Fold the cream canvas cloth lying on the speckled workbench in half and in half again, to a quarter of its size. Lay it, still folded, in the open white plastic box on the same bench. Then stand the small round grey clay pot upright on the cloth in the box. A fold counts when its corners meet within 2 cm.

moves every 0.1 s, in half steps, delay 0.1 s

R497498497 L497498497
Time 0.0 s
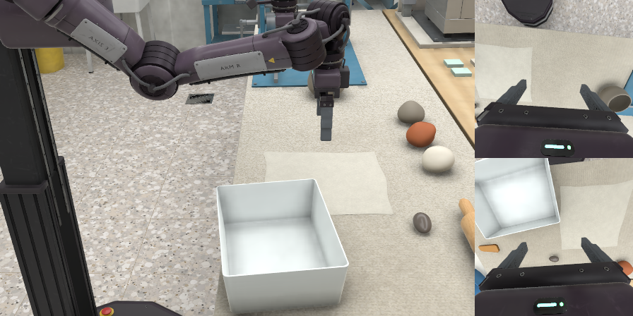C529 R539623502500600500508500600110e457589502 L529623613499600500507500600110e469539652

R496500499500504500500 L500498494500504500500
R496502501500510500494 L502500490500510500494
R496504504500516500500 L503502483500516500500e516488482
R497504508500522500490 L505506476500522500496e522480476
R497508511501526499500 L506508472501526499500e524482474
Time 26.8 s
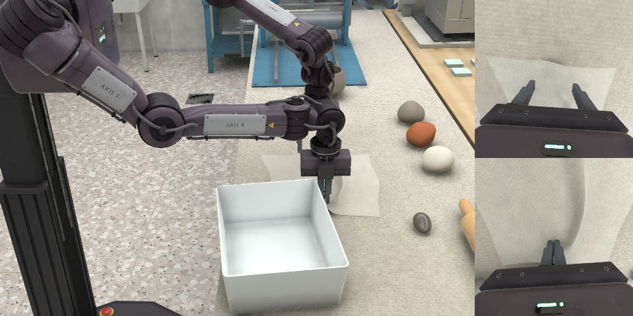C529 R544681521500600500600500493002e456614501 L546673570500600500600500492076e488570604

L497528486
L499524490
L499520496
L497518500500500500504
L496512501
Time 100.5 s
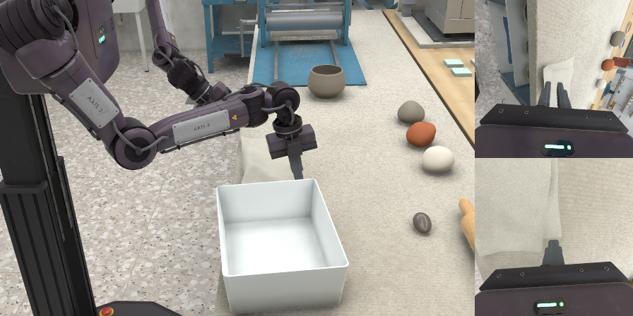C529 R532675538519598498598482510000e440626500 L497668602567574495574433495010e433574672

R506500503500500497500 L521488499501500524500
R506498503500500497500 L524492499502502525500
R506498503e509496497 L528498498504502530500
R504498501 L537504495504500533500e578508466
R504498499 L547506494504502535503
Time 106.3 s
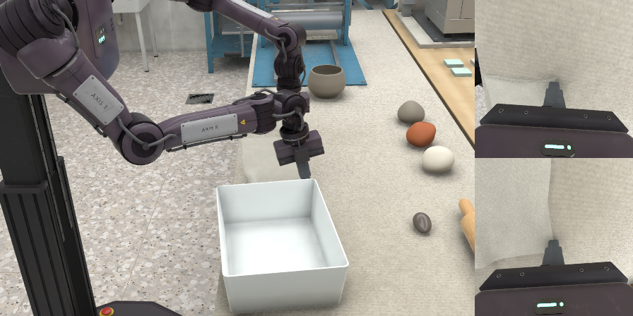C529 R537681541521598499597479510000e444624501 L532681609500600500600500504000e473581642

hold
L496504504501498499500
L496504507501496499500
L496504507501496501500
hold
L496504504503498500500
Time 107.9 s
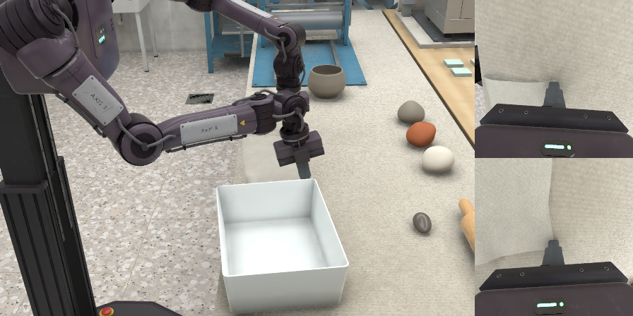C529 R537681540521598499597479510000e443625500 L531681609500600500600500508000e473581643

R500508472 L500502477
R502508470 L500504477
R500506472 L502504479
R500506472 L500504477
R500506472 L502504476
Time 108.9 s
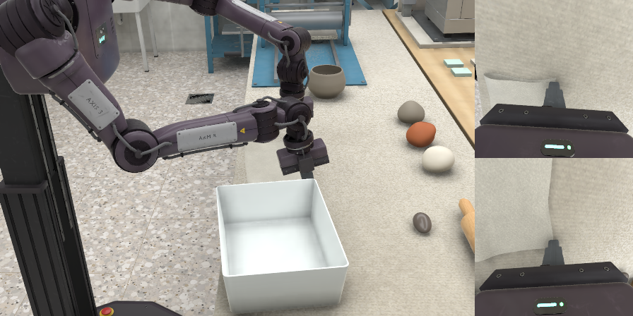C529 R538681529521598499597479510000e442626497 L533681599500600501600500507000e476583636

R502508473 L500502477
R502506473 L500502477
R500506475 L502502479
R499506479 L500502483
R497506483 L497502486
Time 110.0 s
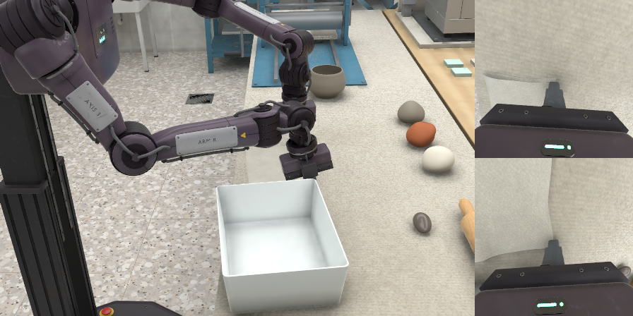C529 R539681523521598499597479510000e441627495 L534681593500600500600500507000e478583632

R497466497 L497462500e503478506
R494456500500502500514 L497458503500500500514
R490450504503510500506 L497460508500502500507
R489450508503516500509 L496464513499502499509
R486452511504522501500 L498466518500502497500
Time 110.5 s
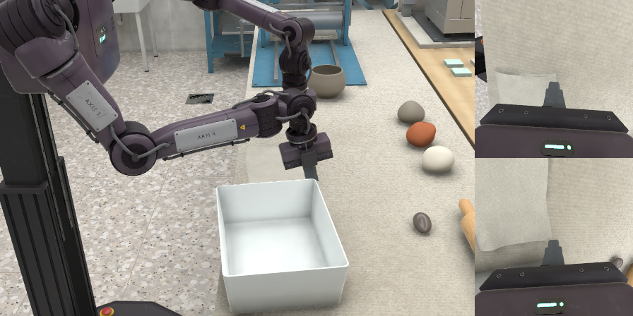C529 R538672522520598499598480507000e441626495 L534672593500600500600500507000e478579635

R481456510507528502513 L498468521500502497513
R479462512507534502500 L498472524500504497500
R477466517507536502516 L498474527500504497505
R479470518507534502500 L498476527501504496500
R480476517506534503504 L497480528501504496503
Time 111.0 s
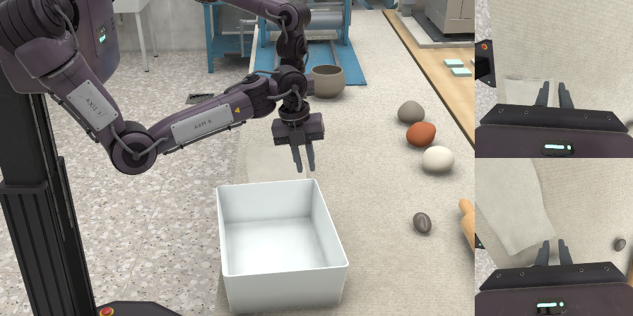C529 R534661527519598499596481478018e440626495 L534664600503600500600497504019e475575642

R483480514506532503500 L497482528500504497500
R484484512504528501505e506500506 L498482527500504497503
R483486511503528503500 L501482527500504497500
R484486510503528503504 L500480525500504497500
R487486510503528503500 L500482525500504497500
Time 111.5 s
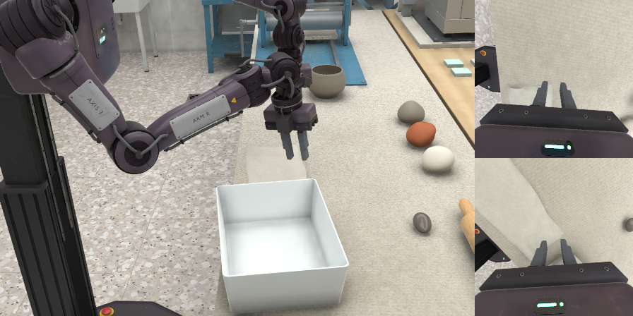C529 R529656531516599498585485450027e441626496 L534660608506600500600494500025e471572648

R486490511504526504504 L498484524500504497505
R487492513504526504500 L500482523500504497500
R487492513503528503504 L500480525500504497500
R486490514503528503500 L498482527501504499500
R486490514503526503504 L497482528501504499504
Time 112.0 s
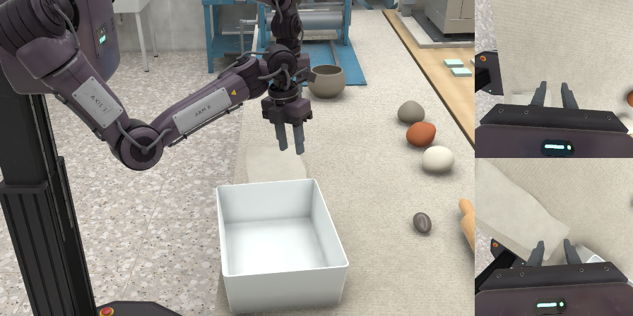C529 R527653535512599497570489429039e443625496 L535655616508600499600492496030e467570653

R487492515503526503500 L497482528500504497500
R487492513503528503504 L497484528500504497500
R487492513503528503500 L495486527500504497500
R487492513504528504504 L497484528501504499504
R486494514504526504500 L497484528501504499500e493488507
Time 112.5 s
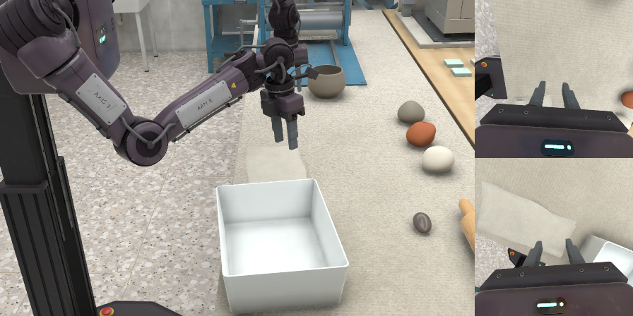C529 R524651539509600497549493413047e445624497 L535651624510599499599490492034e463568657

R487496513503526503505e515488507 L497486528500504497500
R488496514501528504500 L495488530500504497500
R488494514503528506504 L497490531500504497500
R488494514504526504500 L498492530501506499500
R488496514503526503503e517488509 L495492530501506499505
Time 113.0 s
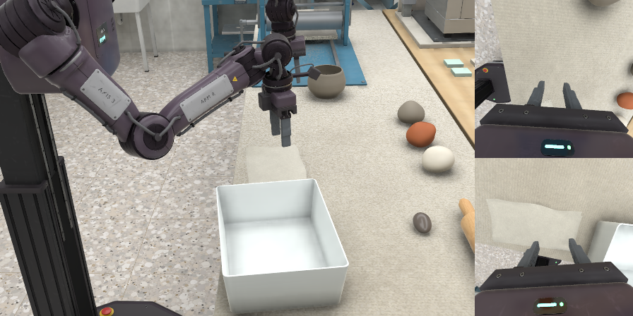C529 R521650544504600498525497403060e448621499 L535648633512599499599488488038e459566661

R490496513501524504500 L497492525
R493498510501520504500 L498494521500502497500
R496500507501512501500 L498496516501502499500
L496498510
R496498499501502499500 L497496503500502500500
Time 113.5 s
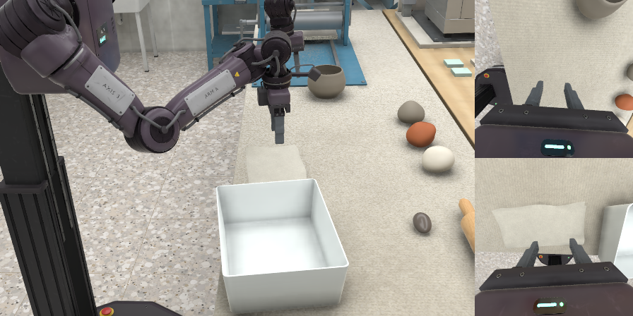C529 R519650547500600499505499400063e451619500 L535647640514599499598486485043e456565663

R497498497500502500504
R497500497500500500500
hold
L496498499500500500503
R497498497500500500497
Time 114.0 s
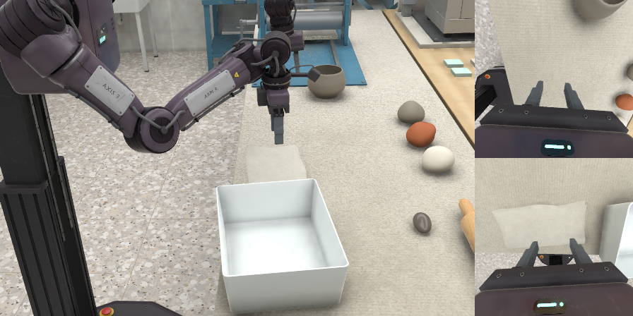C529 R519650547501600500504500400067e451620500 L535647640513599499598487484043e456565663

hold
L499498499501500499497
R499498499
hold
hold
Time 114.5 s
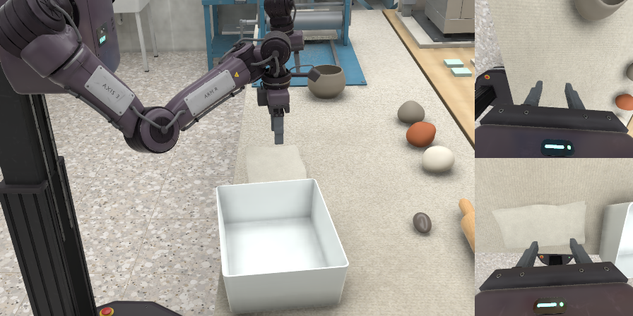C529 R519650547500600500504500400064e451619500 L535647640514599499598486484042e456565663

R499498499500498500500
R500496500500492497500
R503492503497484494500 L497498497
R504490504494476491500
R508488509492468489500
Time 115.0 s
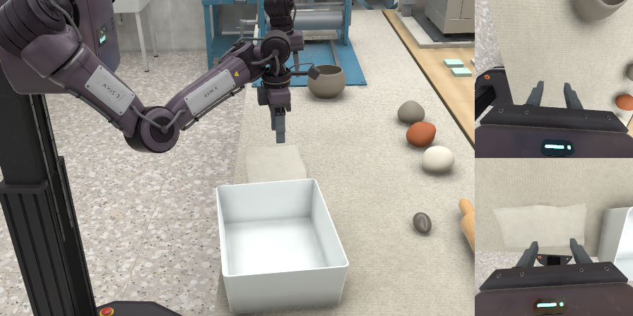C529 R520649548502600499511499401064e451619500 L535647641514599500598486484041e456565663

R511486511489460486500
R512482516488452484500
R514478520483444483500e514488503
R515476524479436481500
R515476530476430481500
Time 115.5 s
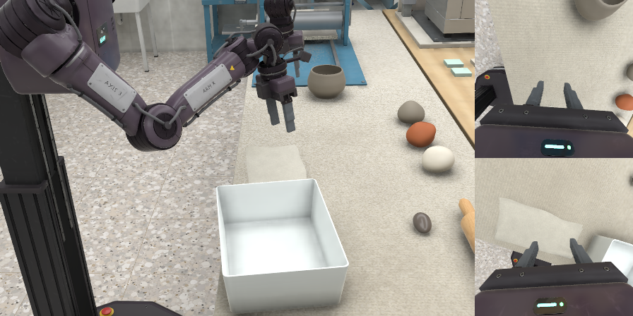C529 R524645552518598491549483414064e453618500 L535647640514599500598486484041e456565663

R514474537472424480500
R511470543468418478500
R511468548462412478500e517484503
R510470554455408477500
R513470557451404475500
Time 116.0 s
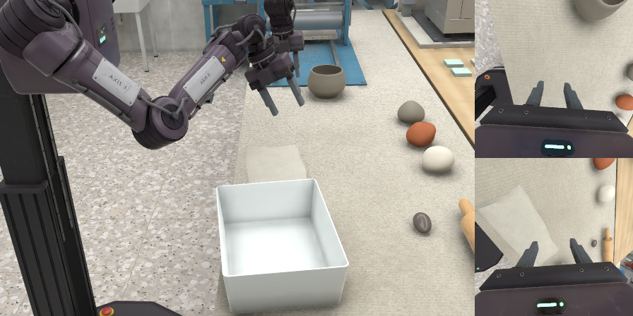C529 R528638564545588487586453479064e456615499 L535647640514599500598486484041e456565663

R512470561444400474500
R507472565437398472500
R500478569431398472500
R490486573425398472500e517480503
R480494575423396472500
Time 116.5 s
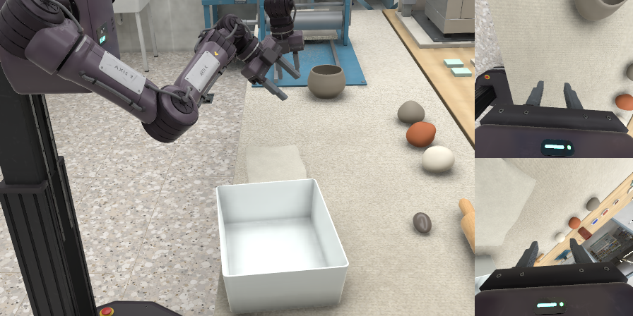C529 R531631582573568499543455578064e462609498 L535647640514599500598486484041e456565663

R471506573420398469500
R459520567417398469500e517478495
R451532559416398468500
R447542552414398466500e517476497
R453550546413392465500
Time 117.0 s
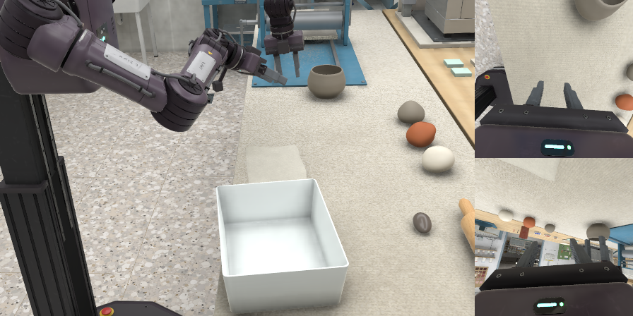C529 R522635602578556528449530581064e467603496 L535647640514599500598486484041e456565663

R467554538413390468500
R483556514417396472500
R490556487425406480500e529432513
R496550462435418491500
R501540443442428498500e521436507
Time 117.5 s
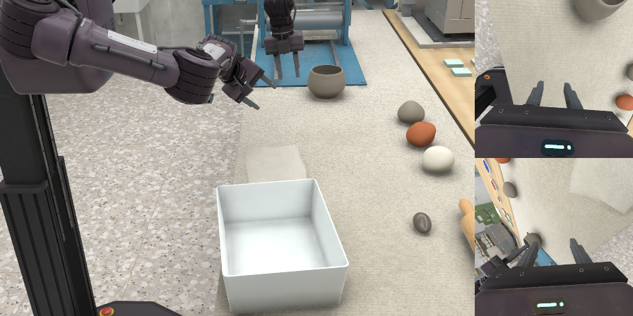C529 R515651608555569547438571468064e475589498 L535647641514599499598486484041e456566663

R503532428446436502500
R507522418452444505500e513440507
R507514412456452509500
R507502410459460512500e507448510
R506494411463466514500 Le507498496
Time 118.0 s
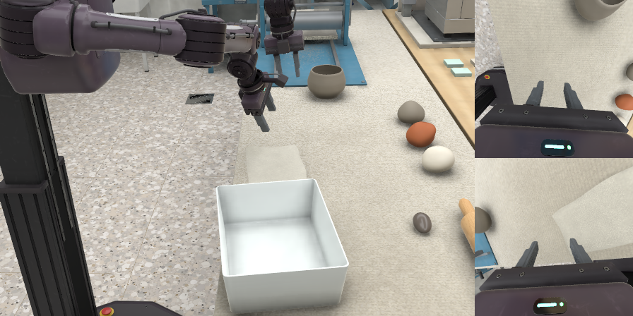C529 R517659589528590532474539412064e479572498 L535647640514599500598486484041e456565663

R506482417469472514500
R504478424473478515500e500460511
R502476431479482515500 Le507502496
R501472441481486512500
R501472449486490511500
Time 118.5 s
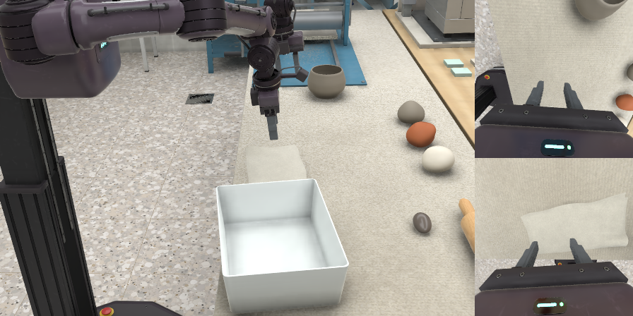C529 R518655567509599510495510401064e480560498 L535647641514599500598486484041e456566663

R496480459489492511500
R500482469491494508500
R497488480494496506500
R496490487
hold
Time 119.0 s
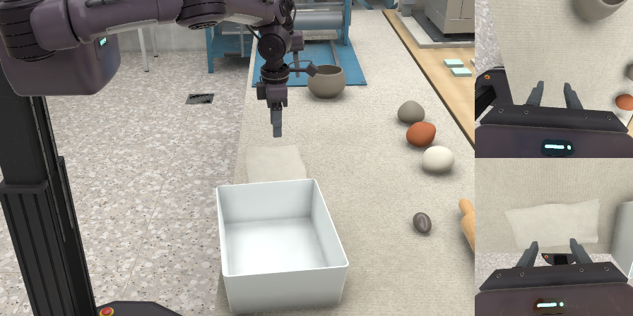C529 R519650557500600500502500400064e480555498 L535647640514599500598486484041e456565663

hold
R497500497
hold
hold
R497510500
R497524500500500500505
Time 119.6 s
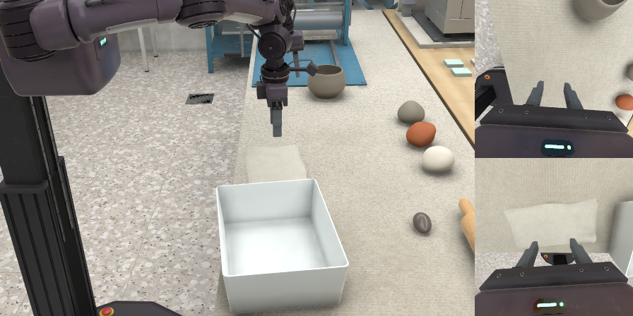C529 R519649557500600500502500400064e480555498 L535647640514599500598486484041e456565663

R496538499
R496546496500500500503
R494552497
R494556500
R496556499
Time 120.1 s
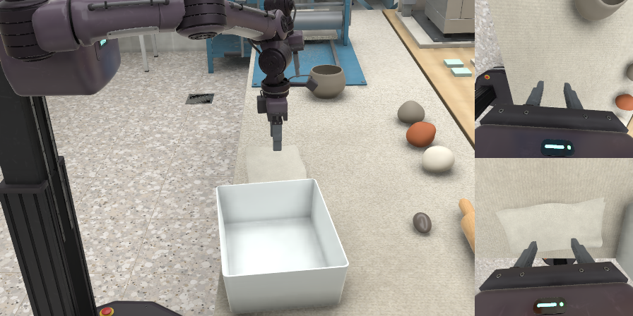C529 R519660557499600500502500400069e480561500 L535647640514599500598486484041e456565663

R499554499500498497503
R499548499
R499540499
R497528497
R496518499
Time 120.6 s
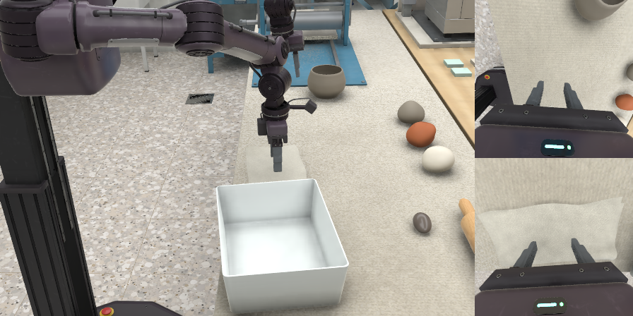C529 R519675557500600500503500400070e478571504 L535647640514599500598486484041e456565663

hold
R497502497
R497498497
hold
R497498497
R497506497
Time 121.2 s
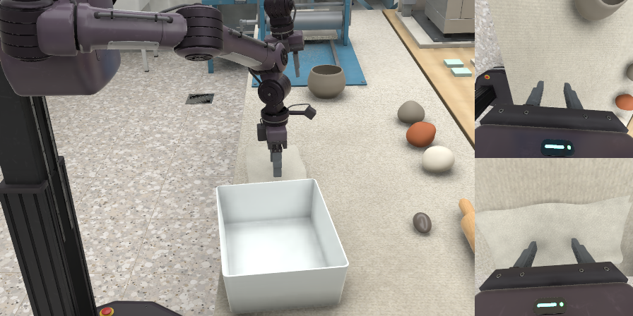C529 R519678557500600500503500400070e478572505 L535647640514599500598486484041e456565663

R496514499
R494514500
R494512500
R497510500
R497506497e493520510
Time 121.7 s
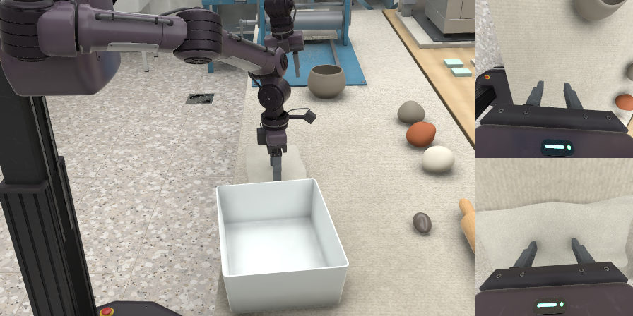C529 R518681558500600500503500400070e477575506 L535647640514599500598486484041e456565663

R497506497
R497508497
hold
R497508497500502500493
hold
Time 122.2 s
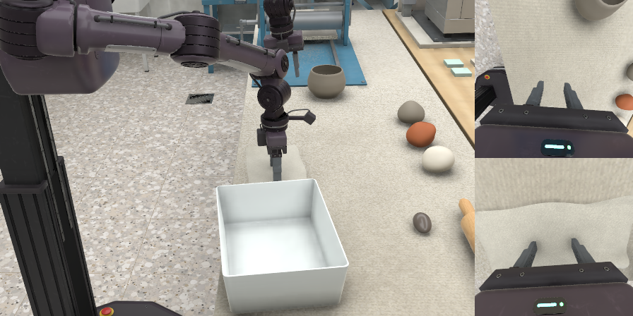C529 R518681558500600500503500400070e477576507 L535647640514599500598486484041e456564663

R497508497500500500500
R497508497500500500504
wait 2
R496508496500500500496
hold
R496508496500500500495
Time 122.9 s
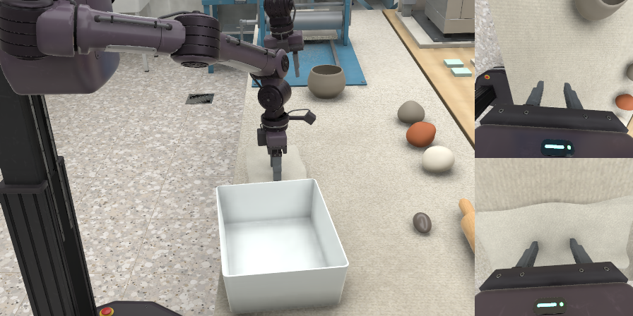C529 R519681558500600500503500400064e477576507 L535647640514599500598486484041e456564663

hold
R496508496500500500494
hold
hold
hold
R496508496500500500494
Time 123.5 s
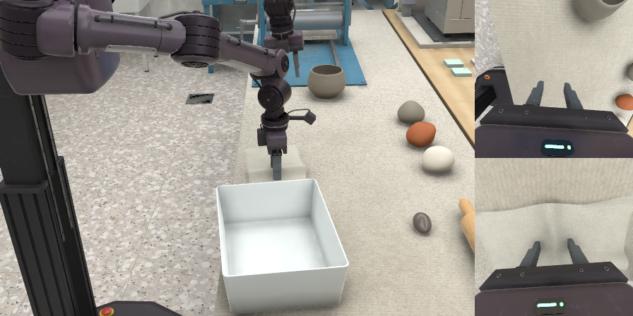C529 R519681558500600500503500400055e477576507 L535647640514599500598486484041e456564663

hold
hold
hold
R496508496500502500494
hold
hold
